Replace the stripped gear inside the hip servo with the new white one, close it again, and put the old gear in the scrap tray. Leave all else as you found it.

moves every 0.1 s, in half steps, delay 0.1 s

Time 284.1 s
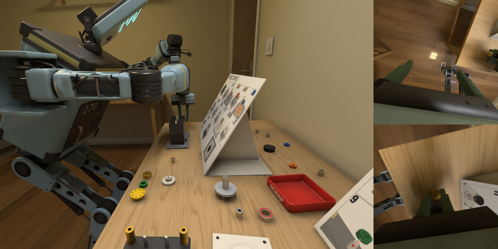C518 R499565460500600500600500497023e473513388 L490517530500600500494500400110e440496578

R500516500
R500514500
R500514500
R500512500
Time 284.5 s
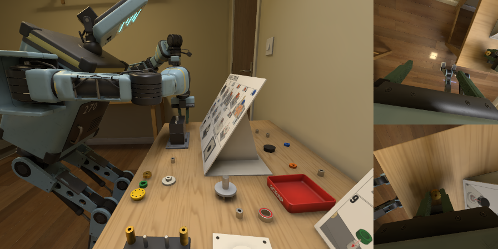C518 R499568460500600500600500494023e473515388 L490517530500600500494500400110e440496578

R500512498
R500510498
R500510500
R500508500
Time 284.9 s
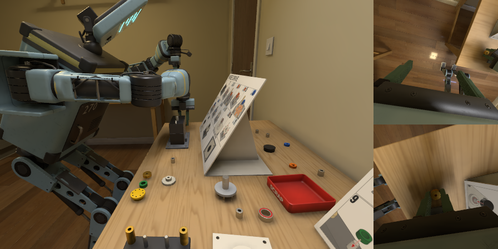C518 R499571460500600500600500494023e472516387 L490517530500600500494500400110e440496578

R500506500
R500506500
R502506500
hold
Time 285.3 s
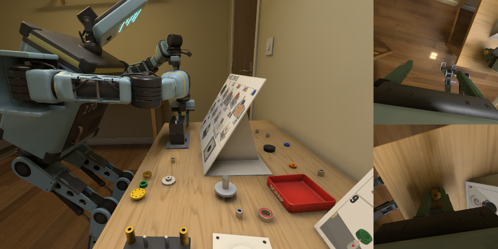C518 R499572460500600500600500495023e472517387 L490517530500600500494500400110e440496578

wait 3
R500502502
hold
R500506500
R500508500
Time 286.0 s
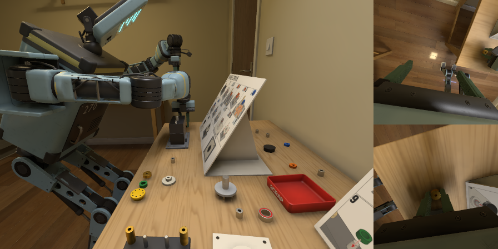C518 R499573460500600500600500495023e472518388 L490517530500600500494500400110e440496578

R500508500
R500508500
R500510500
R500508500
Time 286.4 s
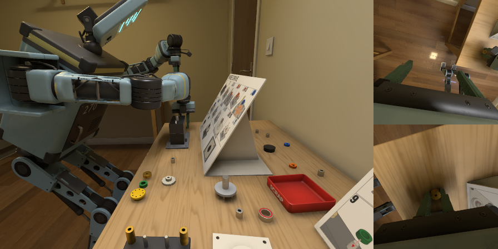C518 R499575460500600500600500495023e472519388 L490517530500600500494500400110e440496578

R500500500
hold
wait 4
R500500500500500500515
R500500500500502500514
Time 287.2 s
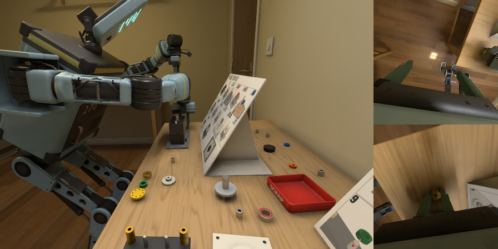C518 R499575460500600500600500495023e472519388 L490517530500600500494500400110e440496578

hold
hold
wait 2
R498486498500500500537
R498472498
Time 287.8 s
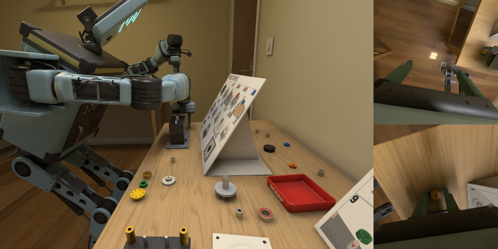C518 R499575460500600500600500494037e472519388 L490517530500600500494500400110e440496578

R500458500
R502448500
R500440500
R500432500
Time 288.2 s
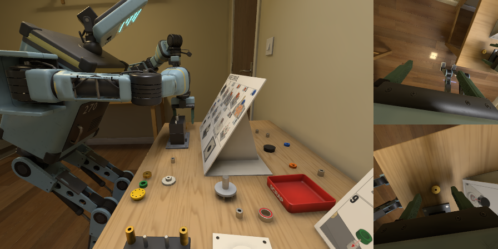C518 R499567460500600500600500494074e473515387 L490517530500600500494500400110e440496578

R500426500
R499424494
R495430474
R493442451
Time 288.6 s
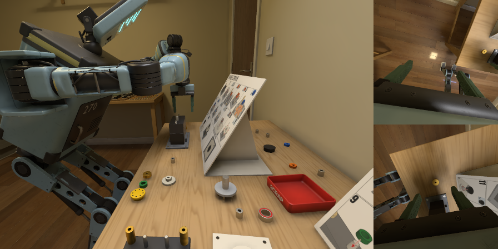C518 R499551459500600500600500494074e473506387 L490517530500600500494500400110e440496578

R489468429
R484492417e491480412
R484504414e487482409
R482502416
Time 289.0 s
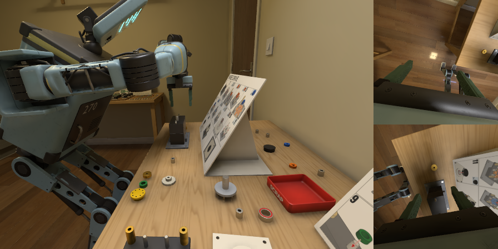C518 R496543443501600500600499494074e472500368 L490517530500600500494500400110e439496579

R483504422
R489504431
R493520451
R497534472
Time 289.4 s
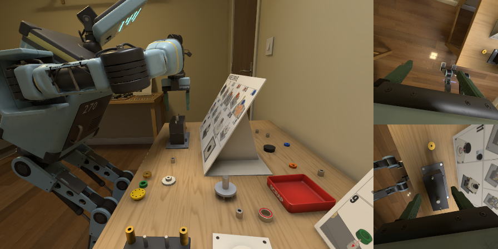C518 R493544428501600500600499494074e469502356 L490517530500600500494500400110e440496579

R498538488
R500530498
R500516502
hold
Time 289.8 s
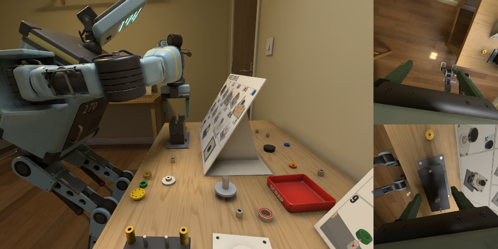C518 R493551425500600500600500494074e468506352 L490517530500600500494500400110e440496579

R502500500
hold
hold
hold
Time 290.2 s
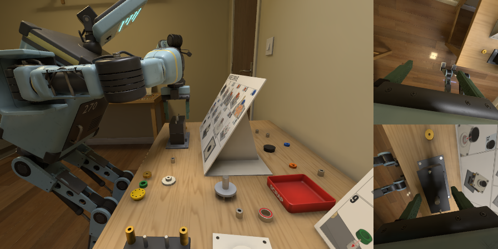C518 R493552425500600500600500494074e468506353 L490517530500600500494500400110e440496579

R500508500
R500514500
R500520498500498500500
R500522498
R498522500
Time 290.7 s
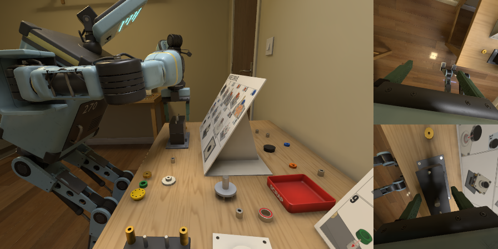C518 R493554425500600500600500494074e468507352 L490517530500600500494500400110e440496579

R498518502
R500510500
hold
hold
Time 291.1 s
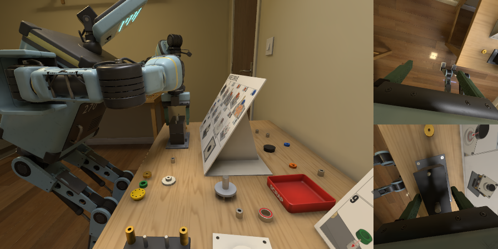C518 R493558425500600500600500495074e467509352 L490517530500600500494500400110e440496579

hold
R500500500500500500460
R500500500500500500460
R500500500500500500460
R500500500500500500460
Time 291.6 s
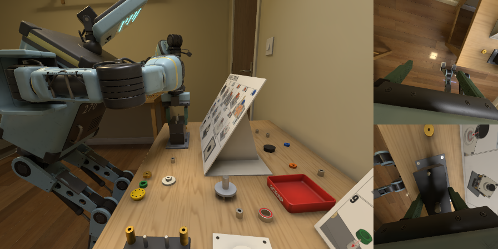C518 R493558425500600500600500495056e467509352 L490517530500600500494500400110e440496579

R500500500500500500490
R500500500500500500490
R500500500500500500490
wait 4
R500498500
hold
R500496500
R500494500
R500492500
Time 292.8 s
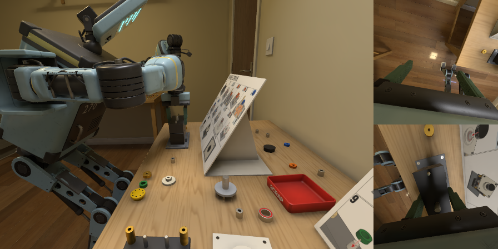C518 R493558425500600500600500495056e467509352 L490517530500600500494500400110e440496579

R500492500
R502492500
R502492500
R500492500
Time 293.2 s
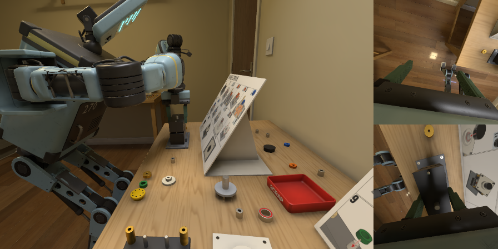C518 R493556424500600500600500495056e467509352 L490517530500600500494500400110e440496579

R500492500
R500494500
R500494500
hold
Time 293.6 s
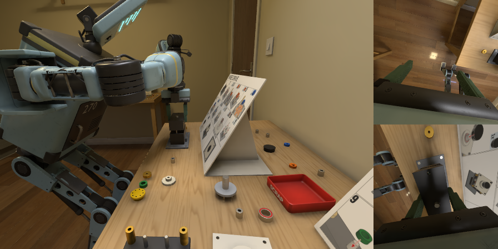C518 R493554424500600500600500495056e468508352 L490517530500600500494500400110e440496579

hold
hold
R498496500
R498490500
R500484500
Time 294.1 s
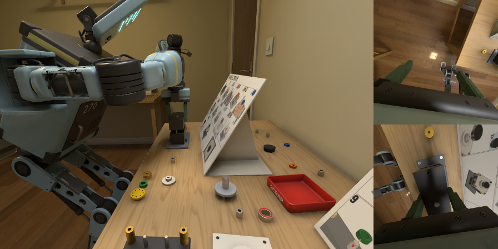C518 R493554424500600500600500494056e468507352 L490517530500600500494500400110e440496579

R502482500
R500480500
R500478500
R500474500
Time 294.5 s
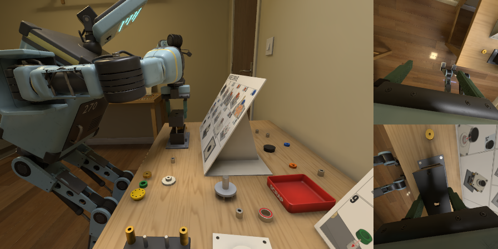C518 R493550424500600500600500495056e468506352 L490517530500600500494500400110e440496579

R498472500
R500474500
R502474500
R502476500
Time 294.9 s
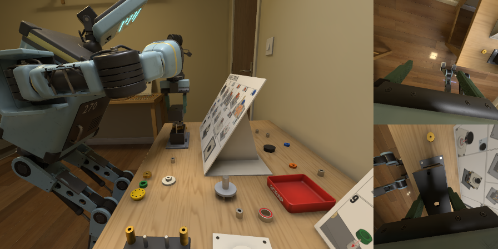C518 R493545424500600500600500495056e468503353 L490517530500600500494500400110e440496579

R500480500
R500484500
R500488502
R500494502
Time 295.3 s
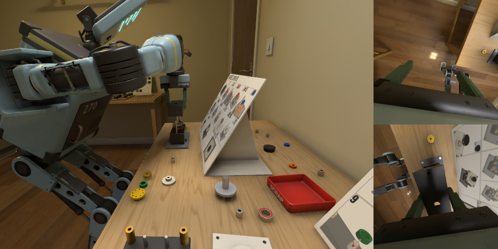C518 R493540424500600500600500495056e468500353 L490517530500600500494500400110e440496579

R500498500
hold
hold
hold
R498500490
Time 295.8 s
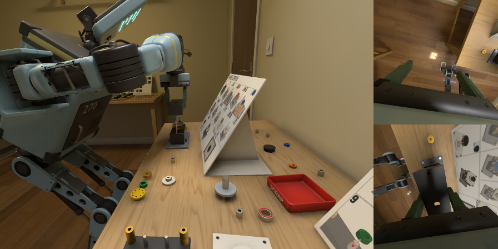C518 R493539425500600500600500495056e468500353 L490517530500600500494500400110e440496579

R498500480
R500498469e489494474
R499496464
R498496456
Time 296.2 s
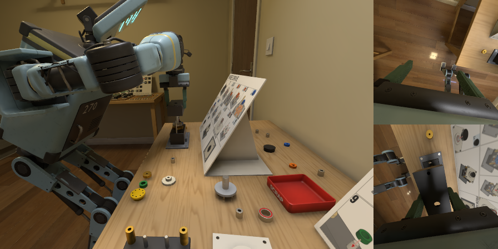C518 R493539420500600500600500494056e466500350 L490517530500600500494500400110e440496578

R497496450
R498498445
R497498442
R496498438
